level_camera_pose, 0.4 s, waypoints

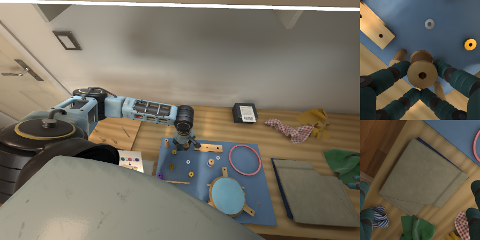R 541 428 5, 0 100 1, -52 -1 85, 112, tips 19 -66 131, 19 66 131, -19 66 131, -19 -66 131. L 16 618 263, 1 100 0, -75 1 -66, 22, tips 19 21 131, 19 -17 131, -19 -6 130, -19 6 130. Base. Head 29 57. Camera 750, 0 84 54, 100 0 0
R635607251500600501448499585112t500500500i500500500m500500500r500500500 L504655316501600500425501434022t500500500i500500500m500500500r500500500 B500500500 E500500

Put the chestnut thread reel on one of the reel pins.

L465643331500600500425500434007t500497499i500506498m500504498r500496498 E500499
